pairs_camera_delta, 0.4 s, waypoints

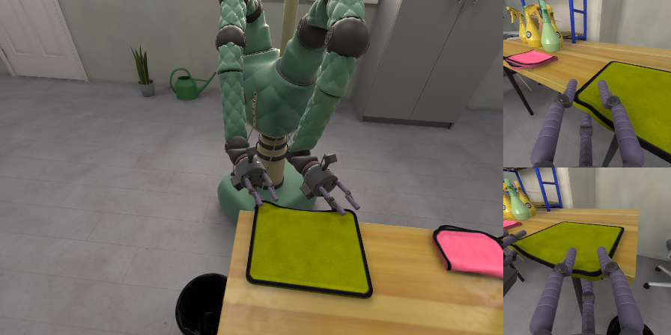R 40 94 730, 36 66 -66, -80 -15 -58, 38. L 249 114 714, 42 64 -64, -78 -11 -62, 38. Camera 1324, 3 -75 -66

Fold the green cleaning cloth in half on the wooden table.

R: position x=+2 y=+12 z=+8 rotation rx=+0.4 ry=+0.2 rz=-0.2 grip=-31 | L: position x=+0 y=+10 z=+6 rotation rx=+0.3 ry=+0.1 rz=-0.1 grip=-31
